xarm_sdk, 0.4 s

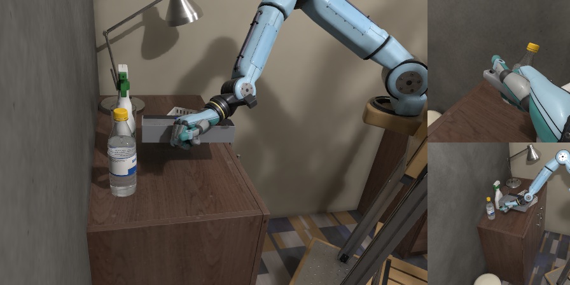R 620 532 101, -12 55 -83, 54 74 41, 0, tips 64 96 78, 22 45 81, 5 42 75, -11 38 69, -29 45 54. Camera 223 1135 532, 42 -78 -47, -86 -51 9
arm.set_servo_cartesian([620.4, 531.9, 101.4, 153.7, -22.4, 154.6])
arm.set_gripper_position(0)
arm.move_thumb(64.5, 96.2, 77.8)
arm.move_index(21.6, 45.4, 80.7)
arm.move_middle(5.0, 41.5, 75.1)
arm.move_ring(-11.4, 38.1, 69.1)
arm.move_little(-29.3, 45.4, 53.6)

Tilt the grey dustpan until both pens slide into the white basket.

arm.set_servo_cartesian([632.0, 521.3, 107.8, 153.4, -23.2, 154.9])
arm.move_thumb(64.2, 95.3, 79.4)
arm.move_index(21.7, 44.7, 77.0)
arm.move_middle(5.0, 41.0, 71.6)
arm.move_ring(-11.4, 38.6, 66.2)
arm.move_little(-29.3, 45.4, 52.7)
